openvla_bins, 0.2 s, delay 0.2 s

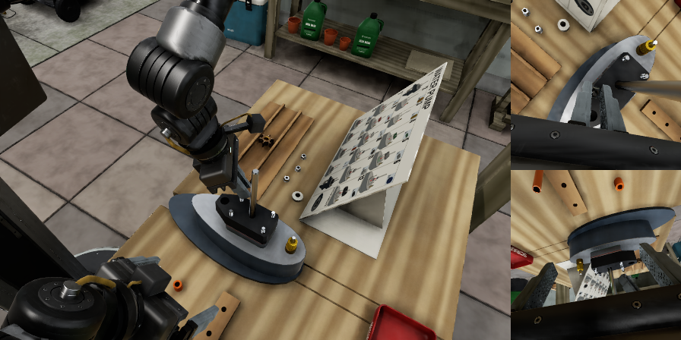R -112 173 467, 31 16 94, -80 -49 35, 110. L -23 36 619, 39 58 72, 0 78 -63, 12. Base. Camera 1468, 5 -63 -77

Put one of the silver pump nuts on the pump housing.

128 128 128 128 128 128 254 127 131 130 128 128 128 1 128 128 128
